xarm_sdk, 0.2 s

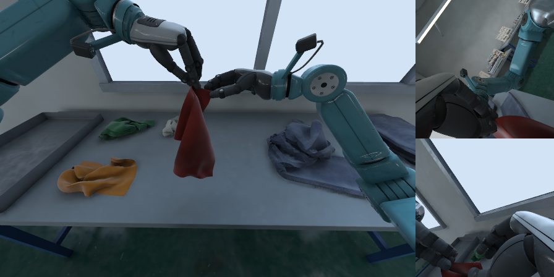R 531 -11 338, -26 93 -26, 96 27 0, 24, tips 16 29 123, 21 67 125, 4 71 125. L 509 31 367, 9 -48 -88, 34 84 -42, 0, tips 15 -43 124, 21 -54 127, 5 -42 123. Base. Head 0 40. Camera 198 0 467, 77 0 -64, 0 -100 0
right.set_servo_cartesian([531.0, -11.4, 338.1, 179.4, -75.0, 106.5])
right.set_gripper_position(216)
right.move_thumb(15.6, 29.2, 123.3)
right.move_index(21.0, 66.5, 124.8)
right.move_middle(4.2, 70.6, 124.5)
left.set_servo_cartesian([509.5, 30.6, 366.7, -154.2, 13.5, 164.6])
left.set_gripper_position(0)
left.move_thumb(14.9, -43.3, 124.3)
left.move_index(21.4, -54.1, 126.7)
left.move_middle(5.0, -42.5, 122.8)
base.move(0.0, 0.0, 0.0)
head.move(0.0, 40.0)

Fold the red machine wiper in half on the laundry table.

right.set_servo_cartesian([527.0, 1.6, 335.2, 179.2, -75.0, 106.6])
right.set_gripper_position(293)
right.move_thumb(15.0, 23.8, 124.4)
right.move_index(21.0, 71.0, 124.9)
right.move_middle(4.2, 71.3, 125.6)
left.set_servo_cartesian([509.4, 30.7, 366.7, -154.1, 13.5, 164.6])
left.move_thumb(18.8, -72.3, 109.8)
left.move_index(19.0, -30.0, 116.0)
left.move_middle(5.0, -37.4, 119.7)
base.move(0.1, 0.0, 0.0)
